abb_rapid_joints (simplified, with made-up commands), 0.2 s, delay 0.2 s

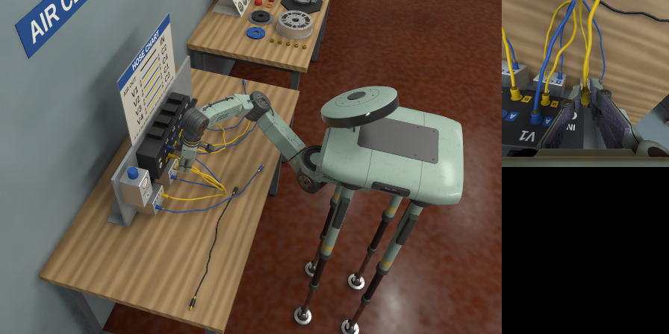R joints 31 115 -64 91 107 -105 53, 699 177 228, 21 6 -98, -26 97 0, 15. Torso joints 579. Base. Camera 216 1169 1528, 15 -63 -76, -96 -28 4
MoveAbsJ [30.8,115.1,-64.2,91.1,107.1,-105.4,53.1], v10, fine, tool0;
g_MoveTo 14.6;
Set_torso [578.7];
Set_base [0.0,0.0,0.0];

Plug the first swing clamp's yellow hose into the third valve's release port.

MoveAbsJ [41.8,115.7,-58.6,90.6,108.8,-110.1,50.5], v300, fine, tool0;
g_MoveTo 0.0;
